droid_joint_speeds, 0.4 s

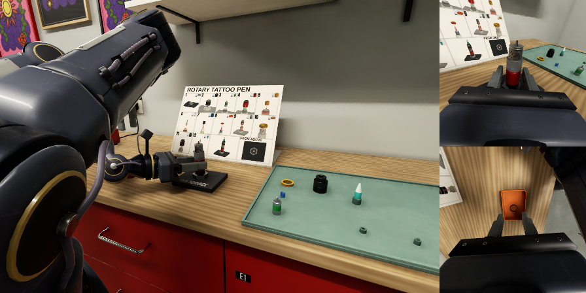R joints -23 74 52 43 -62 95 -35, 529 149 161, 0 0 -100, -100 -4 0, 39. L joints -1 69 17 109 152 62 -29, 543 -97 61, 73 -68 -9, -68 -73 0, 42. Torso joints 530. Base. Camera 16 -403 288, 87 40 -29, 41 -91 -3

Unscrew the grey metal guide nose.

[0.11, -0.13, 0.03, 0.15, 0.03, 0.03, 0.72, 0.60, 0.00, 0.00, 0.00, 0.00, 0.00, 0.00, 0.00, 0.62, 0.001, 0.000, 0.000, 0.000]
